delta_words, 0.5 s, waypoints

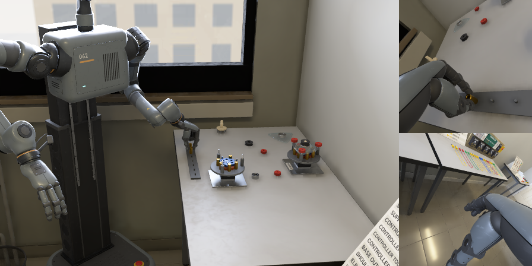R -431 725 1122, 0 100 0, 71 0 -71, 96, tips 17 -13 122, 29 106 123, 6 107 125, -18 107 121. L -27 842 1781, -1 100 0, -79 0 -61, 1, tips 16 -33 124, 24 -58 126, 6 -44 71, -13 -40 63. Base. Camera 883, 1 40 92, 100 -1 0

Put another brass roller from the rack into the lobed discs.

R right 0t500500500i500500500 L right 1 up 21 near 1 tipaway 0 close 1t501494499i500506498m500500500r500500500 B500500500
